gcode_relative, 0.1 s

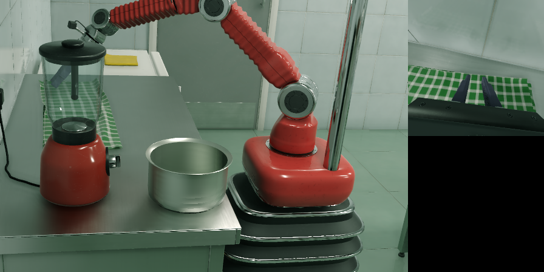R 813 -275 70, 63 8 -77, 9 -100 -2, 35. Camera 690 1697 693, -19 -90 -38, -98 18 7

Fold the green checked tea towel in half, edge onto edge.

G91 G1 X0.9 Y-24.5 Z-0.7 A0.2 B-1.5 C0.0 S34.7
